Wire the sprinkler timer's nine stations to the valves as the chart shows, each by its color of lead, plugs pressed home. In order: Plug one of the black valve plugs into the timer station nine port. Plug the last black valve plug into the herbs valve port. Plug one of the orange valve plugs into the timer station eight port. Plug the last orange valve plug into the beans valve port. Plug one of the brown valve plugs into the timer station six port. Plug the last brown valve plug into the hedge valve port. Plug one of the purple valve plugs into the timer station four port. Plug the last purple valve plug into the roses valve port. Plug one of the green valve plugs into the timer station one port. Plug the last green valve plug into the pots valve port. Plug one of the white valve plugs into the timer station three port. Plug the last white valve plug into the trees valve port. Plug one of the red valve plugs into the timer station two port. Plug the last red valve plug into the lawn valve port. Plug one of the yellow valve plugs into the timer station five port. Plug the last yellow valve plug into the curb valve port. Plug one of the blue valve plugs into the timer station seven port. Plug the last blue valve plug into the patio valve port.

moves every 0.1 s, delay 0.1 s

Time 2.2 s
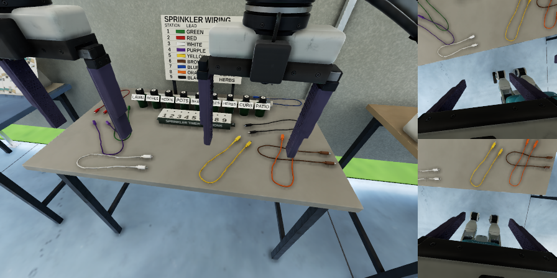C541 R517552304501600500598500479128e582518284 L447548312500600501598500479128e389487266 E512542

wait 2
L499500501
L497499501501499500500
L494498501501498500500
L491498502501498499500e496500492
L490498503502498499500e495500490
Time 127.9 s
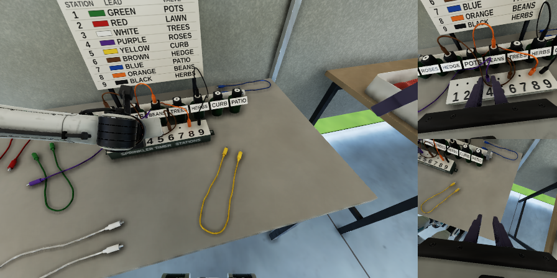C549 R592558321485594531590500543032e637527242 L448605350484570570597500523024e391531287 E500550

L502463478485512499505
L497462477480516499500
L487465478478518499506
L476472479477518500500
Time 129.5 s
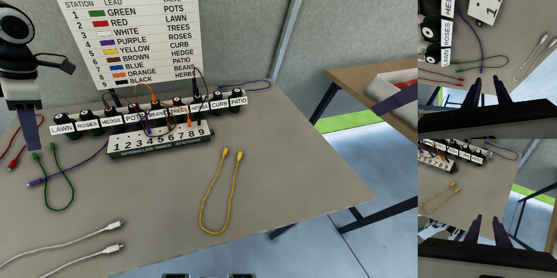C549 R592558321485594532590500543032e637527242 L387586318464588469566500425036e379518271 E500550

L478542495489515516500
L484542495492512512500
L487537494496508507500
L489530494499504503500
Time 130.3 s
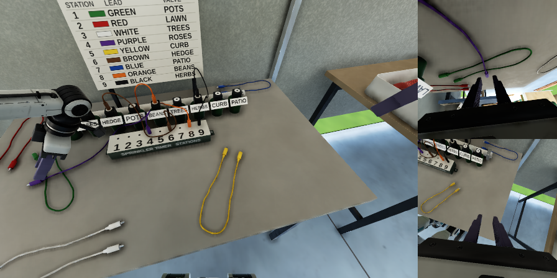C549 R592558321485594532590500543032e637527241 L375613314438571467547500412033e383530279 E500550

L500501500
hold
hold
L495506498500500500496
L489512496500500500494
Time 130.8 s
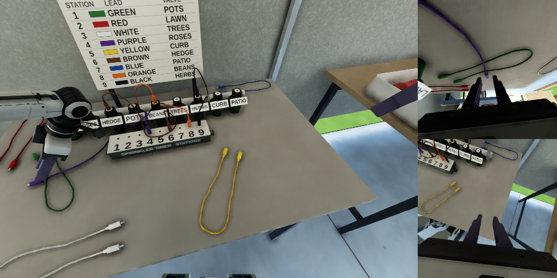C549 R592559321485594531590500543032e637527242 L375614314438571467547500412033e383530279 E500550

L486514494
L486513494500500500504
L490511495
L493508497
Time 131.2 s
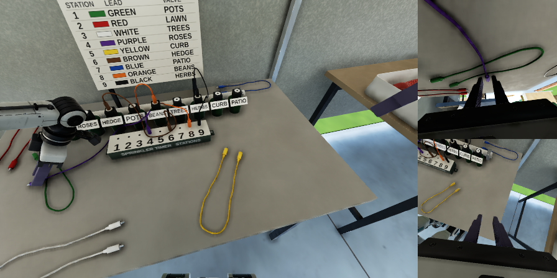C549 R592558321485594532590500543032e637527242 L369620312438571467547500412027e381533277 E500550

L496504499
hold
hold
L499502499500500500474
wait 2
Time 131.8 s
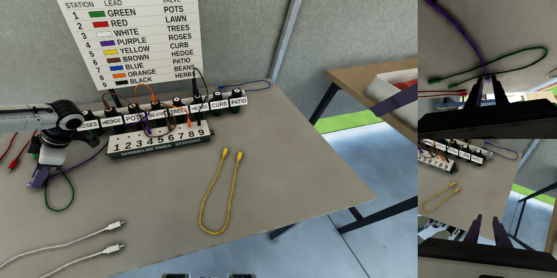C549 R592559321485594532590500543032e637527242 L368621311438571467547500412027e380533277 E500550

hold
hold
hold
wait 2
L498497500
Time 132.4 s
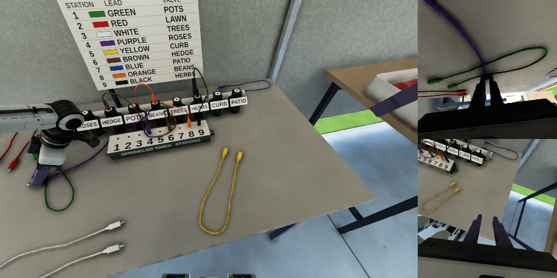C549 R592559321485594532590500543032e637527242 L368621311438571467547500412012e380533277 E500550

L499490500501500499500
L502478503503498495500
L504468506506495490500
L504461509510493484500
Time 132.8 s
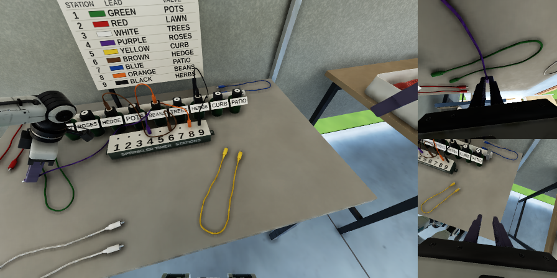C549 R592558321485594531590500543032e637527241 L368614312443576468549501413012e378531273 E500550

L504457511513491479500e482485467
L504455511515490477500e483489464
L504454510517489477500e484496463
L504453510518489478500
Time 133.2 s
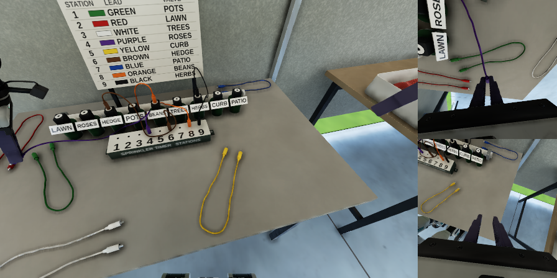C549 R592558321485594531590500543032e637527242 L370594317474595481561501421012e370525259 E500550

L505454512518489478500
L509462519519490479500
L513471528521490480500
L517479536522489481500
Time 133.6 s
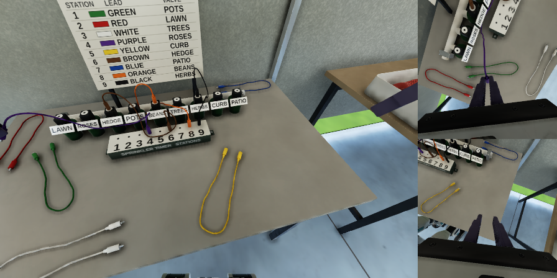C549 R592558321485594532590500543032e637527242 L372578322504600505572500430012e366526246 E500550

L519485543523489482500
L520490546524489483500
L520496546524490484500
L519507541521491486500
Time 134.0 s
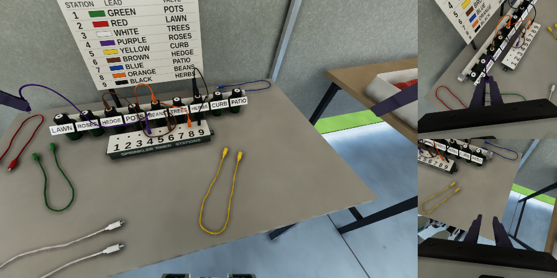C549 R592558321485594531590500543032e637527242 L381570342529585544583500445012e364530240 E500550

L517520533516493490500
L513533523510496494500
L510541516505498497500
L509537513
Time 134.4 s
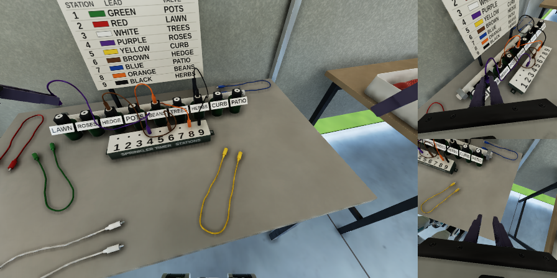C549 R592558321485594532590500543032e637527242 L387578355534570562588499452012e364533238 E500550

L508528512
L508516513e504496515
L507507513e504495515
L505502510e503496511
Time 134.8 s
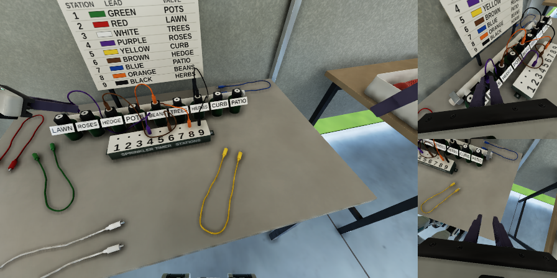C549 R592559321485594532590500543032e637527241 L391590361535569564588499453012e365533243 E500550

L503501506
L502500503501500500500
L501500501
hold
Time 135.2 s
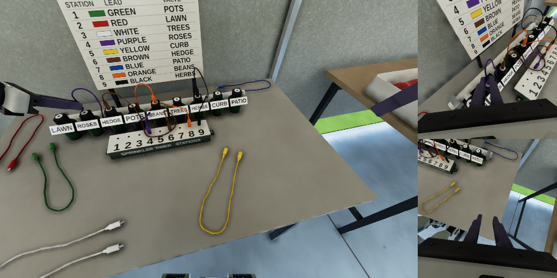C549 R592558321485594532590500543032e637527242 L392590364534569564588500453012e365532247 E500550

hold
L500502499
L499505498
L499507499
L500507500
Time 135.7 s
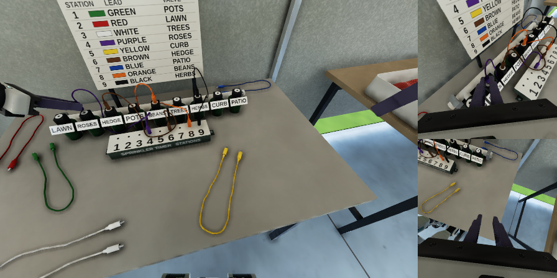C549 R592558321485594532590500543032e637527242 L392591363534569564588500453012e365532246 E500550

L499508500
L499509500
L499511499
L499512499
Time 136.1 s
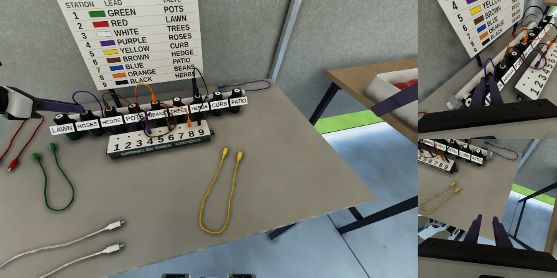C549 R592558321485594532590500543032e637527242 L392593364535568565588500453012e365533246 E500550

L499512499498500501500
L499510499
L499505499
L499502499
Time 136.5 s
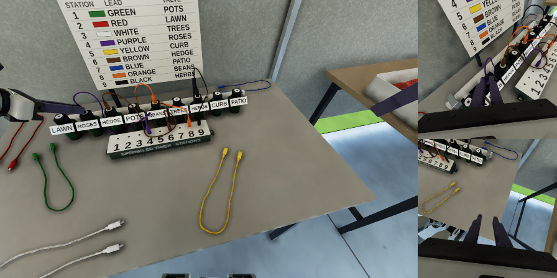C549 R592558321485594532590500543032e637527242 L392594364535568565588500453012e365533246 E500550

L499500499
L499498499
L499497499
hold
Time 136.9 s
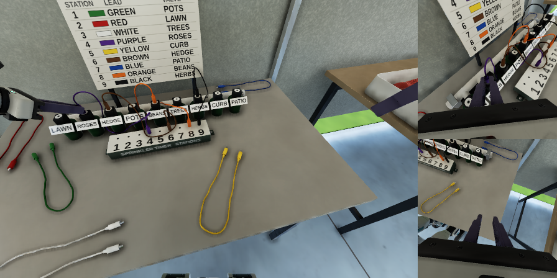C549 R592558321485594531590500543032e637527241 L392594363535569564588500453012e365533246 E500550

hold
L499497499500500500515
L499497499500500500511
hold
hold
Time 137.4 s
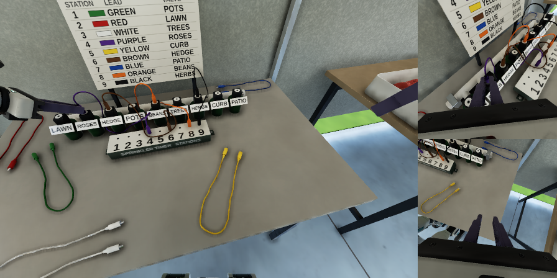C549 R592558321485594531590500543032e637527241 L392593363535569564588500453022e365533246 E500550

hold
hold
L500499499
L499496497
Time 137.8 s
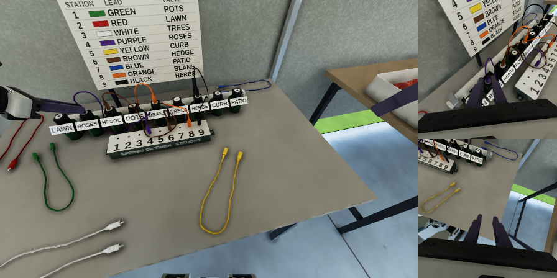C549 R592558321485594532590500543032e637527242 L392593363535569564588500453023e365533246 E500550

L497492494
L495487491499502501500
L493482489496506503500
L492479487493511505500
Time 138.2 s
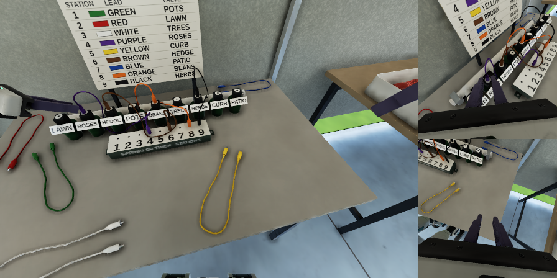C549 R592558321485594532590500543032e637527242 L390589360535570562587500451023e365533244 E500550

L492478486490515507500
L492478486487519510500
L491479486486522513503e513479533
L491480486487524514500e517475535
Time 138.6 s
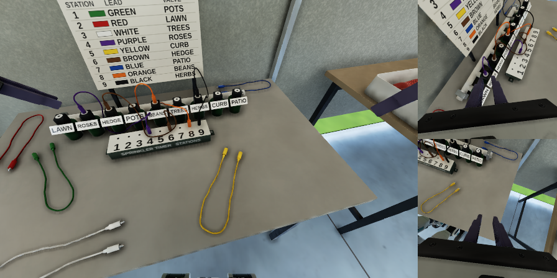C549 R592558321485594532590500543032e637527242 L387579354538583540572501431023e367529250 E500550

L489483485488524515507
L487488484489523516500
L484495484491523517500
L482501484493523518500
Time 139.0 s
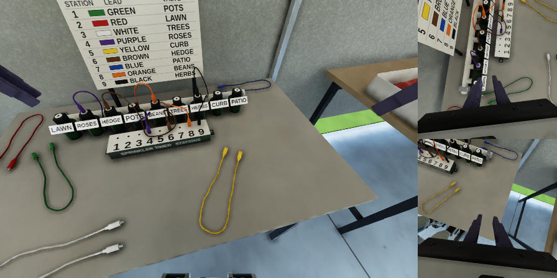C549 R592558321485594532590500543032e637527242 L382572348529594516547501412030e373519263 E500550

L481504483494523519500
L480505483496523519500
L482507485498522518505
L485510486499522518500e492499486
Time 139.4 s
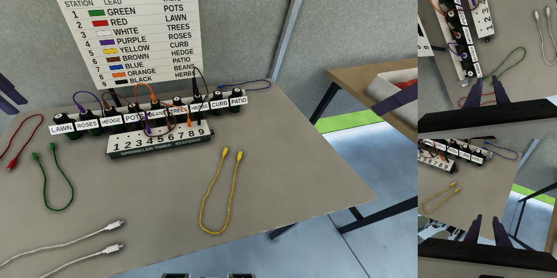C549 R592558321485594532590500543032e637527242 L373574340502600501508501400030e375517265 E500550

L488514490501523519500
L492519495503523519500
L495523498504522518505
L497524499505522517497
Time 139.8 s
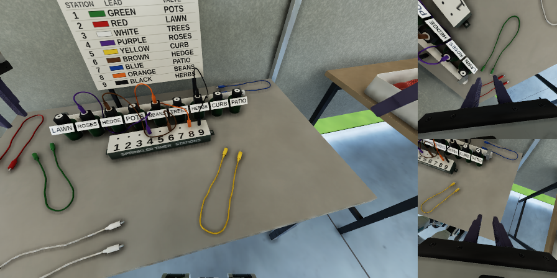C549 R592558321485594531590500543032e637527242 L369580337477597506477501403035e371519258 E500550

L499525499507523516500
L499525500509523516500
L498525501510522515500
L498526501511521513500
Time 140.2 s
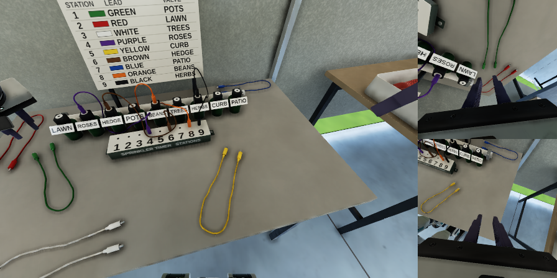C549 R592558321485594531590500543032e637527242 L368591336458587528445500416032e366526248 E500550

L498527502510519511500
L497527504508515508500
L496527506505509505500
L495526506503505502500e500505501
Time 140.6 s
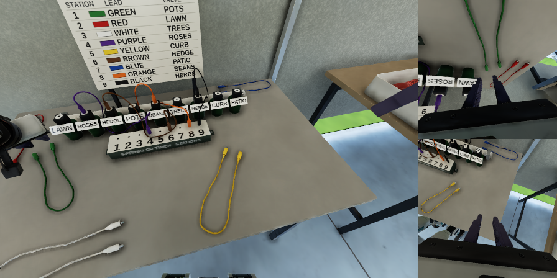C549 R592558321485594532590500543032e637527242 L368603337456574551424500435032e364534237 E500550

L495521506e500504505
Re501501501 L496515503e501503505
L498508501
hold
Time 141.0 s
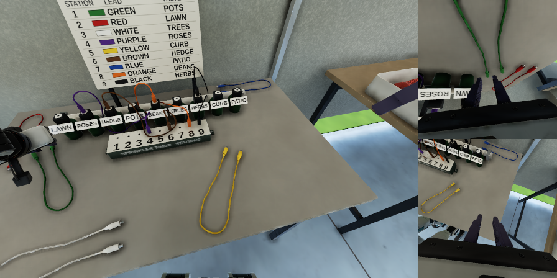C549 R592558321485594532590500543032e637527242 L366611339457571555421500438032e364535239 E500550

hold
hold
hold
L496506505500500500497
L493512509500500500494
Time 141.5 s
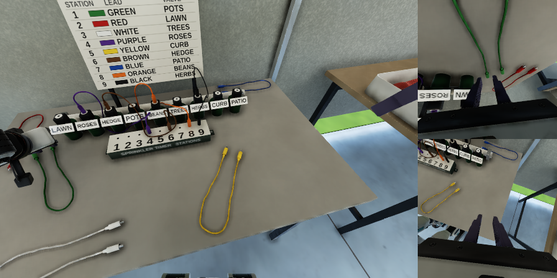C549 R592558321485594532590500543032e637527242 L365613340457571555421500439032e364536239 E500550

L492515511
Re500500501 L492514510e502504512
L494512508
L496508506
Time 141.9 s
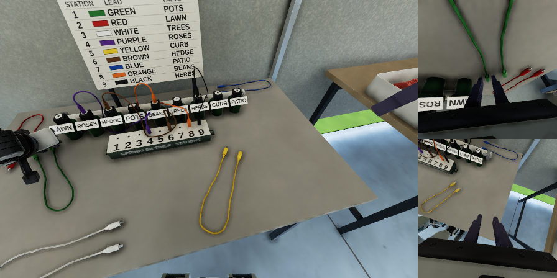C549 R592558321485594532590500543032e637527242 L362619344457572555421500438026e365536244 E500550

L498503503
hold
hold
L500501500500500500474
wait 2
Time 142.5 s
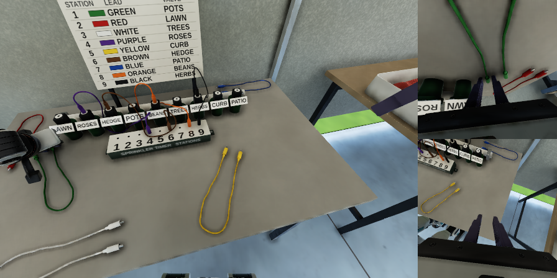C549 R592558321485594532590500543032e637527242 L361620345457571555421500438026e365537246 E500550

hold
hold
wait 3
L501500497
L503497493
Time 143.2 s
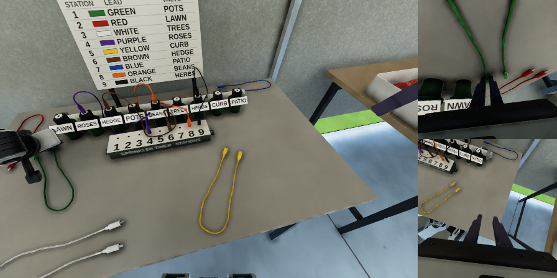C549 R592558321485594532590500543032e637527242 L361620345457571555421500438012e365537246 E500550

L506492486500499500500
L508488481499497499500
L507483481497491497500
L505479484495485495500
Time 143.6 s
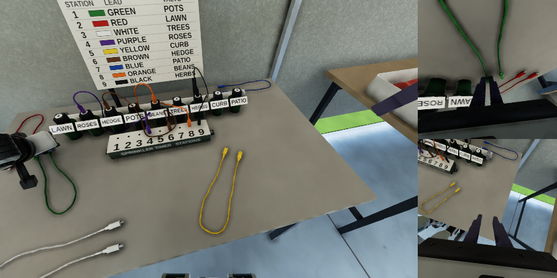C549 R592558321485594532590500543032e637527242 L364617339456572554422500437012e364537241 E500550

L504476487492480492500
L503472490491475490500
L503470492492473488500
L505470495493473487500
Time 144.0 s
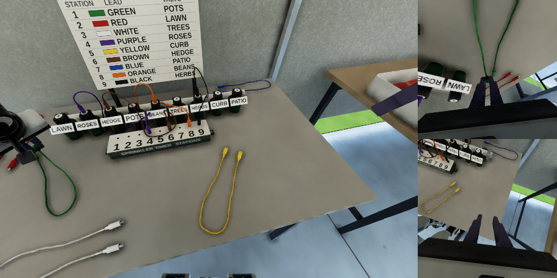C549 R592558321485594532590500543032e637527242 L365607333452581533444501417012e365534245 E500550

L506470497494473487500
L507470499496473487500
L507470499498473486500
L506471498499473486500
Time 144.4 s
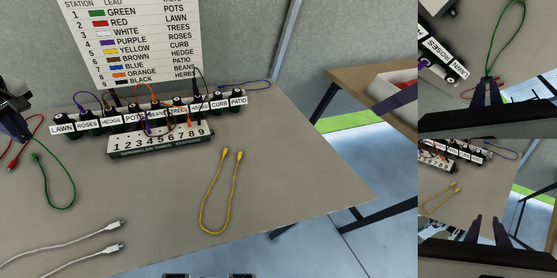C549 R592558321485594532590500543032e637527242 L368592332464593506487501401012e368529255 E500550

L506471499500473486500e506487510
L508472500502473486500
L510474500504473487500
L513478500505474487500
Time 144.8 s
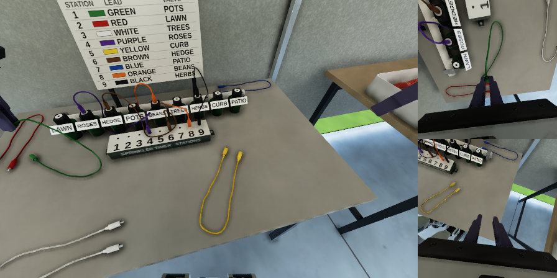C549 R592558321485594532590500543032e637527242 L370581331483598496524501403012e371524259 E500550

L518484500506474487500
L524491501507473488500
L529498502508473489500
L531501502510473489500
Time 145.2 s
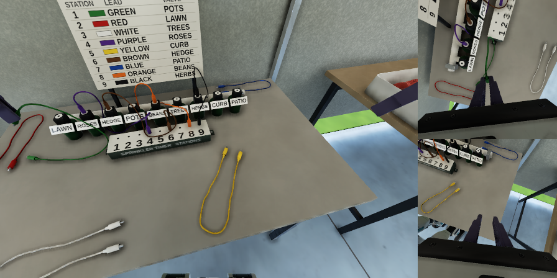C549 R592558321485594531590500543032e637527242 L380573331504600505565501424012e369524256 E500550

L532502503511473490500
L532503503511474491500
L533503503512474493500
L533502504513473494500
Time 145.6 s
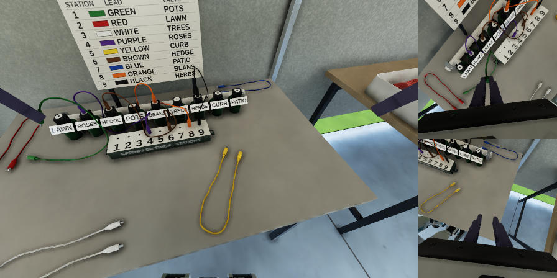C549 R592558321485594531590500543032e637527242 L393575332511596525590501456012e366528247 E500550

L532502504514473495500
L532502504514473497500
L533502505514473499500
L534502505514473500500e506491523
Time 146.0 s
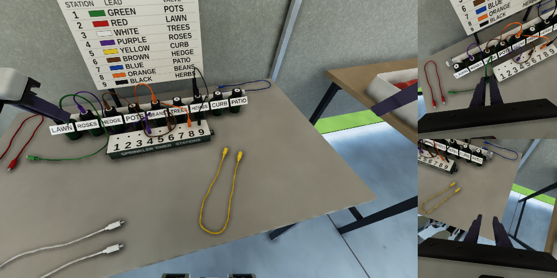C549 R592558321485594531590500543032e637527242 L408575334500588548600502497012e364531242 E500550

L533503504514474501500e512487537
L530504504514474502500e521485551
L526511505512476503500e527490558
L521517505510480503500e533497556
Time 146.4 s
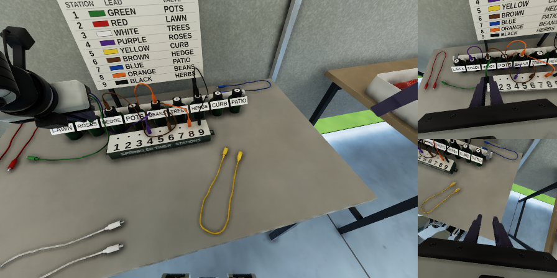C549 R592558321486594531590500543032e637527242 L422577335476576561593501536012e370526258 E500550

L514528506507486502500e529507543
L506537507504492501500e520515527
L499542507502497500500e510518513
L496541508
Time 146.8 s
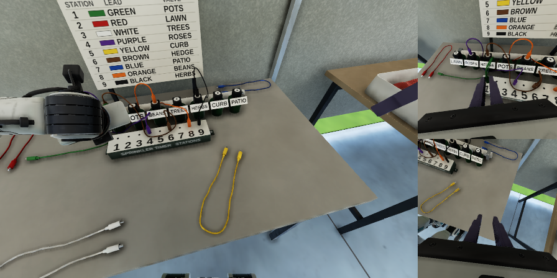C549 R592558321485594532590500543032e637527242 L427589338462569561585501552011e382528277 E500550

L494533509
L492523510
L491512511
L492504511
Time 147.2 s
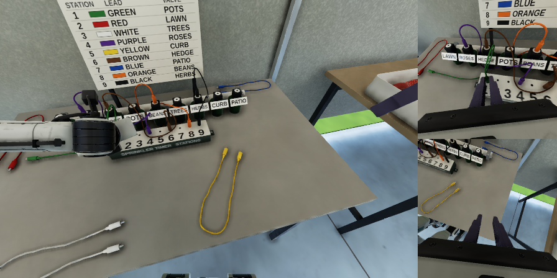C549 R592559321485594531590500543032e637527242 L424604342462569562585500552012e382535278 E500550

L494501509
L496500506
L498500503
L499500501500499500500
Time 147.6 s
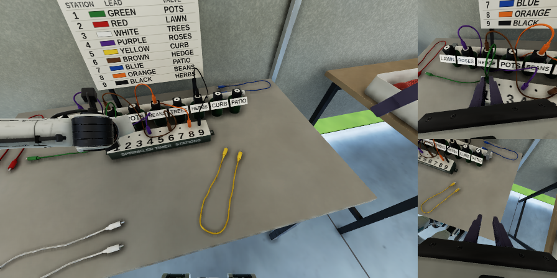C549 R592559321485594532590500543032e637527242 L422605346462569562585500552012e381535277 E500550

hold
hold
hold
hold
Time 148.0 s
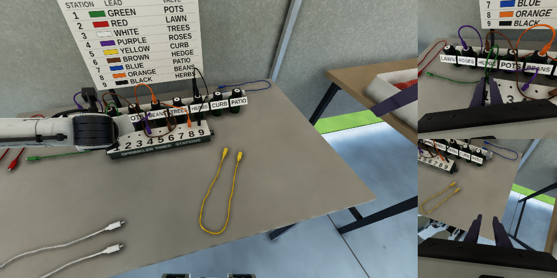C549 R592559321485594532590500543032e637527242 L421605346462569561585500553012e381535278 E500550

hold
hold
hold
hold
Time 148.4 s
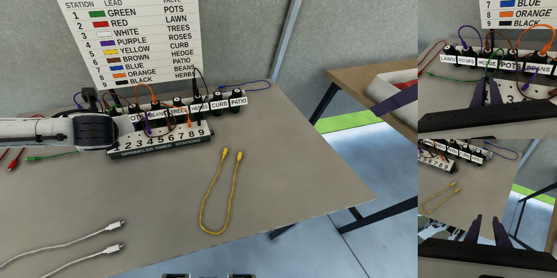C549 R592559321485594532590500543032e637527242 L422605346462569561585500553012e381535278 E500550

L500503501
L501506501
L501508501
L500509500
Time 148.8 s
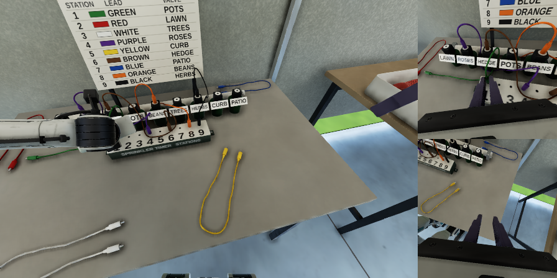C549 R592559321485594532590500543032e637527242 L422607346462569561585500553012e382536278 E500550

L500509500
L500511500e503501503
L500513500
L500514500
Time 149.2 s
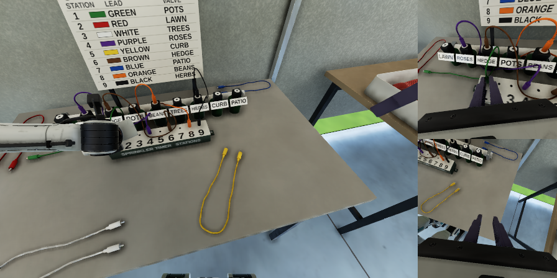C549 R592559321485594532590500543032e637527242 L422609347461568562585500553011e383537279 E500550

hold
hold
L500508500
L500505500
L500502500
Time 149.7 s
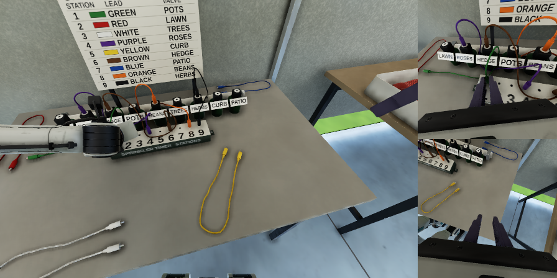C549 R592559321485594532590500543032e637528242 L422609347461567563585500553011e383537280 E500550

L500500500
hold
hold
L500499500500500500515
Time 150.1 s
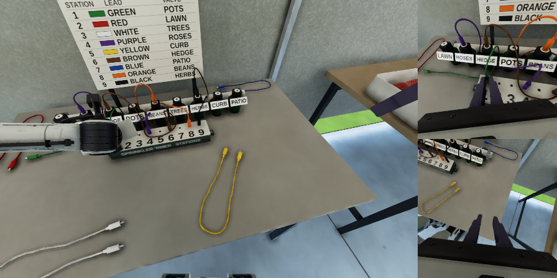C549 R592558321485594531590500543032e637527242 L422609346462569562585500553011e382537279 E500550

L500499500500500500512
hold
hold
hold
hold
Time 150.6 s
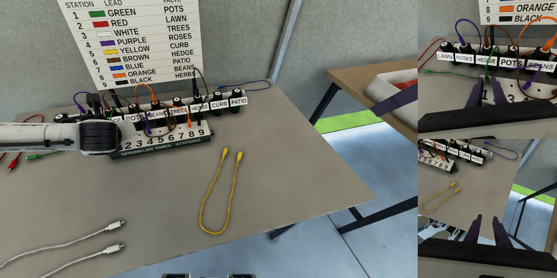C549 R592558321485594532590500543032e637527242 L422609346462569562585500553023e382537279 E500550

L501499499
L502496496
L503491493499501500500
L504486490498502499500
L507479487496506498500
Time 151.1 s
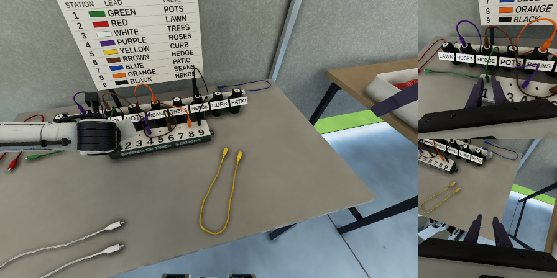C549 R592558321485594532590500543032e637527242 L422607345462569562585500552023e382536278 E500550

L509471485493511497500
L509466483488515496500
L509464483484519495500e481480469
L503466485482522495504e483484468
